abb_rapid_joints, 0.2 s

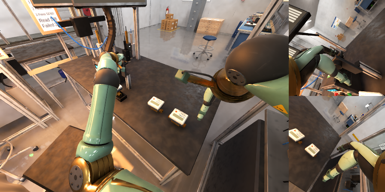R joints 146 -1 81 68 111 89 -113, 382 42 332, 0 0 -100, 100 0 0, 81, tips 13 -10 103, 18 89 104, 3 90 105. L joints 133 23 -56 58 -98 31 104, 485 558 241, 29 34 -89, -85 -34 -41, 81, tips 13 10 103, 18 -89 104, 3 -90 105. Torso joints 749. Camera 119 57 563, 54 46 -71, 64 -76 0
T_ROB_R: MoveAbsJ [146.0,-0.5,81.3,68.3,110.8,89.0,-112.7], vmax, fine, tool0;
T_ROB_R: g_MoveTo 80.6;
T_ROB_R: Set_thumb [12.6,-10.3,103.3];
T_ROB_R: Set_index [17.8,89.0,104.3];
T_ROB_R: Set_middle [3.4,89.6,105.3];
T_ROB_L: MoveAbsJ [132.8,22.9,-56.2,57.7,-97.9,30.7,104.1], vmax, fine, tool0;
T_ROB_L: g_MoveTo 80.6;
T_ROB_L: Set_thumb [12.8,10.4,103.3];
T_ROB_L: Set_index [17.8,-89.1,104.3];
T_ROB_L: Set_middle [3.4,-89.6,105.2];
Set_torso [749.3];

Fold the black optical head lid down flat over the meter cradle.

T_ROB_R: MoveAbsJ [146.0,-0.5,81.3,68.4,110.8,89.0,-112.7], vmax, fine, tool0;
T_ROB_L: MoveAbsJ [133.4,23.2,-54.6,59.9,-96.0,29.3,100.2], vmax, fine, tool0;
T_ROB_L: Set_thumb [12.7,10.3,103.3];
T_ROB_L: Set_index [17.8,-89.0,104.3];
T_ROB_L: Set_middle [3.4,-89.5,105.3];
